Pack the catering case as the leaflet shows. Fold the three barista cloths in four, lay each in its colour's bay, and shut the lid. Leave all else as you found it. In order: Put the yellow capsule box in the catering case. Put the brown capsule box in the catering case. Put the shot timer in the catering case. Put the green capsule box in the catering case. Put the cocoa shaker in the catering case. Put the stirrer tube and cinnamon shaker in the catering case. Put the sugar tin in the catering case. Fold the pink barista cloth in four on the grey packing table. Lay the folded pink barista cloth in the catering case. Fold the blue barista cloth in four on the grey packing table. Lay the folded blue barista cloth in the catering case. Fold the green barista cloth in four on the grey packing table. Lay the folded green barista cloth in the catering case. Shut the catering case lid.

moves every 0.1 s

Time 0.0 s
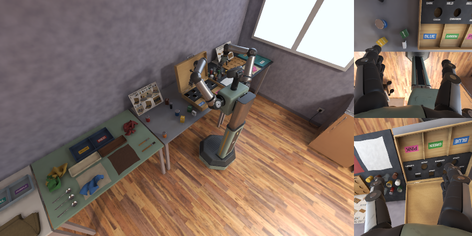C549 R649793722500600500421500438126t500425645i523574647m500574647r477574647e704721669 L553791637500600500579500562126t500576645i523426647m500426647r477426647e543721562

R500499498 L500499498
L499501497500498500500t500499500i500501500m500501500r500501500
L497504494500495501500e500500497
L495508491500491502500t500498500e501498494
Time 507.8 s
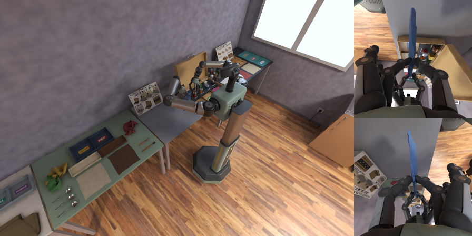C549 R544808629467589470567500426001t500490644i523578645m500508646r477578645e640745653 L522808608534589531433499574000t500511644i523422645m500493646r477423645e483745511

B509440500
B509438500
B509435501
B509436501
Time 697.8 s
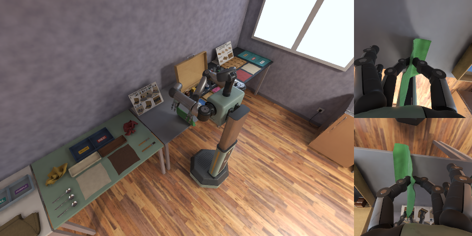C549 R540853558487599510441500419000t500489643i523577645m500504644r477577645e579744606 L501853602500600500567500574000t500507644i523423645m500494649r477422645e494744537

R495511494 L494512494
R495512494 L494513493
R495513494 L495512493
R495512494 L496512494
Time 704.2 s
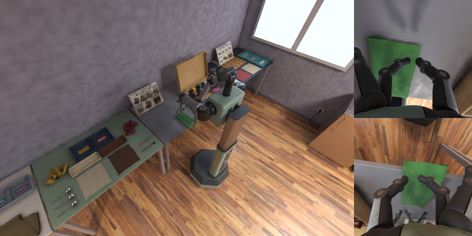C549 R557885572484598510447500415021t500480645i523602629m500519647r477602629e595769619 L517886616493600506562500578011t500515645i523397629m500486646r477397629e517772550

R506484501501494502500t500498500m500501500 L502483496500494500500t500502500m500499500
R507486501501490502500t500496500m500504500 L501484493500490500500t500505500m500496500
R508488501501487503500t500499500m500501500 L500484490500486500500t500501500m500499500
R510489501501486503500t500496500m500505500e519494514 L499484486500485500500t500504500m500496500
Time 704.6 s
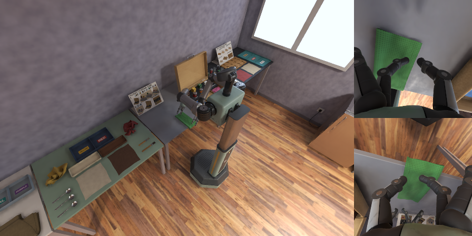C549 R559879573479597509460500408027t500477645i523602629m500521647r477602629e599764623 L518879614492600505550500587017t500518645i523397629m500484647r477397629e511767549

R511489501501486503500t500499500m500501500e525499516 L497483482500485500500t500501500m500499500
R512490501501485504500t500495500m500504500e531503517 L495482478500485500500t500505500m500495500
R512490501501485504500t500499500m500501500e534503516 L494482475500485500500t500501500m500499500
R512490502501486503500t500495500m500504500e532499514 L492482472499485499500t500504500m500496500
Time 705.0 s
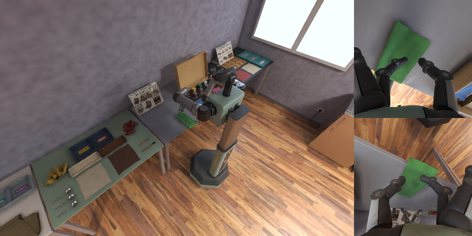C549 R564874574472596505482499402033t500474645i523602629m500524647r477602629e611765630 L516872605491600503529499596023t500521645i523397629m500480647r477397629e501763542

R512491503501487503500t500499500m500501500e532498513 L490482470499485499500t500501500m500499500
R512493502500488503500t500496500m500504500e531500511 L491485469500487500500t500504500m500496500
R511494501500489503500t500499500m500501500e530501509 L493486473500489500500t500501500m500499500
R508494500501492502500t500496500m500504500e523501506 L495489480499492500500t500504500m500496500
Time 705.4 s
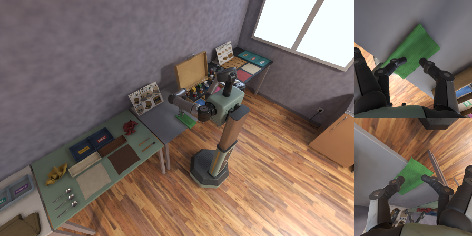C549 R569871575468595500500500400038t500471645i523602629m500527647r477602629e624765635 L512865592491600502509499600028t500524645i523397629m500478647r477397629e491760532

R506496500501495502500t500494500m500506500e514499503 L496493486499494500500t500507500m500493500
Re506498502 L499498492t500510500m500490500
R501499500 L499499497t500509500m500491500
hold
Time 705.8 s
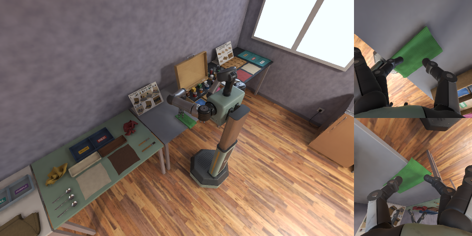C549 R571870576466594499505500400048t500467645i523602629m500532647r477602629e628764635 L511863589491600501504500600044t500531645i523397629m500470647r477397629e489759530

hold
R502500498501498501500t500499500e505505500 L501499493503498500500m500499500
R503500498503496502500t500498500m500501500e510510500 L501499485506496499500t500501500
R504500498506494504500e517515500 L500499477509494498500t500502500m500499500
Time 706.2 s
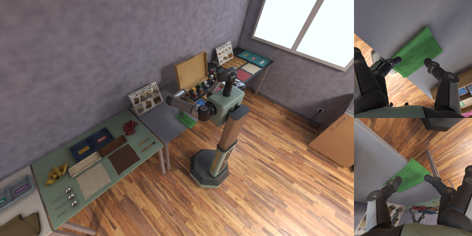C549 R571870576465594499508502400050t500466645i523602629m500533647r477602629e630766636 L511863586491600504501496600050t500534645i523397629m500467647r477397629e485760526

R504501498508493506500e524518499 L501499473511493497500
R504502497508492507500m500502500e524516499 L502501472512492497500m500498500
R504502498508492507500t500499500e527515498 L503502472512491497500m500499500
R505503499508492506500t500498500e531517497 L505503472512491498500t500502500m500498500
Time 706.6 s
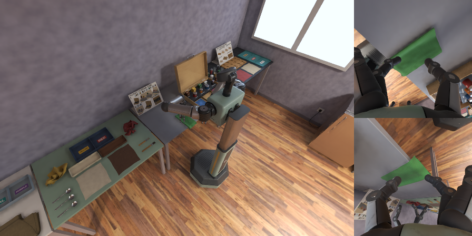C549 R572871575456590505518515403052t500464645i523602629m500534647r477602629e640773635 L512864575494598520488479597052t500535645i523397629m500466647r477397629e476762507

R505502499508492506500e533518495 L506502474512492498500m500499500
R504502498508492507500t500498500m500501500e530518493 L508503474512492497500t500502500m500498500
R503502497508491507500e526517492 L509502474512492497500
R503504497509491507500t500498500m500502500e521519490 L509503475512492497500t500502500m500498500
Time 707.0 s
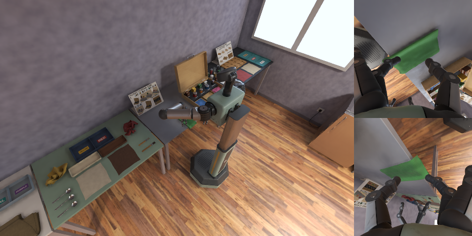C549 R574872575447584510528528408055t500463645i523602629m500535647r477602629e652781633 L515865564493593537475463589055t500537645i523397629m500465647r477397629e472766488

R503505498509492507500e517521489 L508504476512492497500
R503504498508492507500m500502500e516521488 L510505478512492497500t500502500m500498500
R503505498508492507500e517521487 L513505479512492498500
R503505498509492507500t500498500m500502500e516521485 L513505480512493498500t500502500e510520456
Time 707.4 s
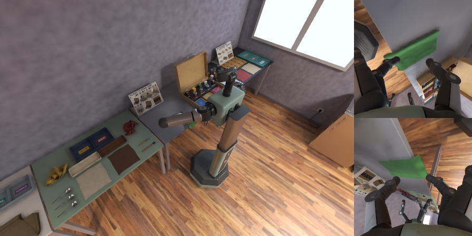C549 R575875574438578512536541416058t500462645i523602629m500537647r477602629e660790628 L520867555491585551463449578058t500539645i523397629m500463647r477397629e473772469

R503505498510492507500t500499500m500501500e514520484 L513506481512494498500t500501500e514524457
R502505497511493507500t500497500m500502500e512521483 L513507482513496500500t500502500m500498500e517528464
R502506497512494507500t500498500m500502500e510524481 L514510481513499502500e519530472
R503508496513495506500t500497500m500503500e509524479 L515514480513500503500t500503500m500497500e520532481
